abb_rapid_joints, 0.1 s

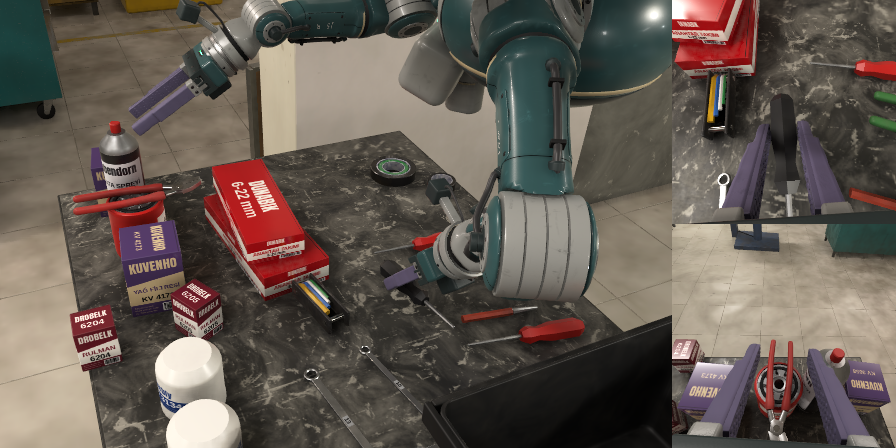R joints 61 -9 -59 50 -147 39 15, 537 137 241, 65 53 -55, 64 -77 0, 48. L joints -36 66 -54 134 -47 -38 -109, 128 138 72, 54 -39 -74, -59 -81 0, 27. Torso joints 727. Camera -33 851 669, 28 -77 -57, -93 -36 2
T_ROB_R: MoveAbsJ [60.7,-9.1,-58.7,50.1,-147.3,39.1,14.6], vmax, fine, tool0;
T_ROB_R: g_MoveTo 47.7;
T_ROB_L: MoveAbsJ [-36.0,66.1,-53.6,134.3,-46.9,-38.3,-109.3], vmax, fine, tool0;
T_ROB_L: g_MoveTo 26.9;
Set_torso [726.8];

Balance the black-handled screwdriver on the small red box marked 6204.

T_ROB_L: MoveAbsJ [-36.3,66.2,-53.4,134.3,-47.5,-38.3,-108.9], vmax, fine, tool0;
T_ROB_L: g_MoveTo 0.0;
